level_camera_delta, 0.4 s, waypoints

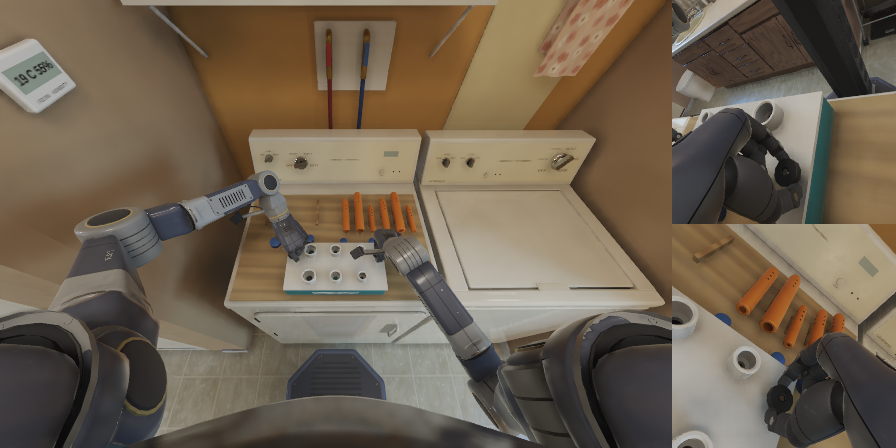R 131 634 328, -1 100 0, -2 0 100, 13, tips 15 28 124, 15 67 126, 7 44 63, -10 41 57, -22 41 52. L -138 637 328, 1 100 1, -59 0 81, 13, tips 15 -28 124, 15 -67 125, 7 -44 63, -10 -42 57, -22 -41 52. Base. Head 0 55. Camera 1628, 0 82 57, 100 0 0

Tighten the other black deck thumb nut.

R501500499500526499487t501509498i502487496m500500500r499501499l500500499 L500500500500525501487t500492498i502511497m500500500r500500500l500499499 B500500500 E499500
